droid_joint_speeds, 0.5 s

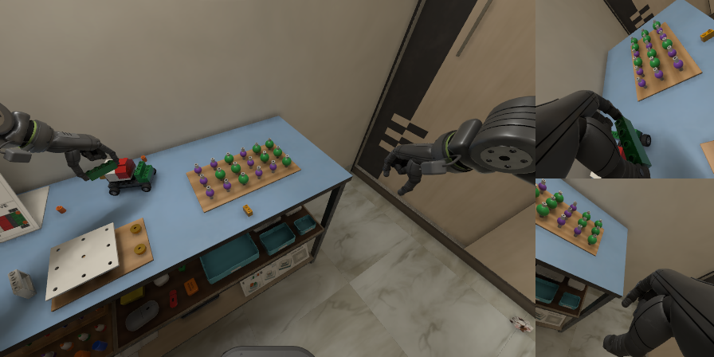R joints 89 81 -72 133 76 -75 44, 432 -270 205, 0 -1 -100, 99 17 -1, 26, tips 13 13 105, 13 66 105, 5 37 62, -8 33 56, -18 33 50. L joints 106 80 -102 90 111 -62 -31, 509 419 169, -1 0 -100, -80 60 1, 40, tips 12 -4 104, 13 -74 105, 5 -38 53, -9 -36 47, -18 -35 43. Torso joints 630. Base. Head 0 46. Camera 133 0 522, 70 0 -72, 0 -100 0

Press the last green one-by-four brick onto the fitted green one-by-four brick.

[0.00, 0.00, 0.00, 0.00, 0.00, 0.00, 0.00, 0.68, 0.000, 0.000, 0.000, 0.000, 0.000, 0.000, 0.000, 0.000, 0.000, 0.000, 0.000, 0.000, 0.000, 0.000, 0.000, 0.05, -0.37, -0.20, -0.28, -0.36, 0.26, 0.84, 0.70, 0.001, -0.001, 0.002, 0.000, 0.000, 0.000, 0.000, 0.000, 0.000, 0.000, 0.000, 0.000, 0.000, 0.000, 0.000, 0.000, 0.000, 0.000, 0.000, 0.00, 0.00]
